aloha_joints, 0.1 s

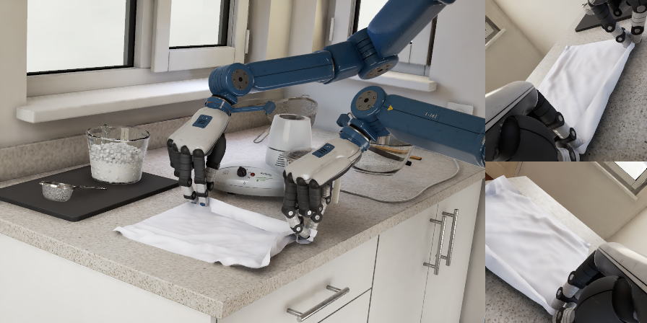R joints -47 36 40 108 68 -50 -28, 345 -687 31, -1 0 -100, 100 5 -1, 0, tips 21 56 178, 34 72 178, 9 72 179, -15 61 80, -31 59 72. L joints 43 -16 -102 88 9 -83 78, 349 -412 30, 0 0 -100, -85 53 0, 0, tips 21 -55 178, 34 -71 178, 9 -73 179, -14 -61 79, -31 -60 72. Torso joints 621. Camera 1674 309 532, -81 -54 -24, -57 82 8
[0.751, -0.273, -1.784, 1.541, 0.158, -1.449, 1.367, 0.00, 0.021, -0.055, 0.178, 0.034, -0.071, 0.178, 0.009, -0.073, 0.179, -0.014, -0.061, 0.079, -0.031, -0.060, 0.072, -0.815, 0.636, 0.699, 1.882, 1.188, -0.869, -0.492, 0.00, 0.021, 0.056, 0.178, 0.034, 0.072, 0.178, 0.009, 0.072, 0.179, -0.015, 0.061, 0.080, -0.031, 0.059, 0.072, 0.621]

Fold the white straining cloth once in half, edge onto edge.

[0.751, -0.273, -1.785, 1.541, 0.158, -1.449, 1.367, 0.00, 0.022, -0.069, 0.173, 0.032, -0.065, 0.176, 0.008, -0.065, 0.175, -0.014, -0.062, 0.079, -0.031, -0.060, 0.072, -0.815, 0.636, 0.699, 1.882, 1.188, -0.869, -0.493, 0.00, 0.022, 0.071, 0.173, 0.033, 0.068, 0.177, 0.008, 0.065, 0.175, -0.015, 0.061, 0.080, -0.031, 0.059, 0.072, 0.621]
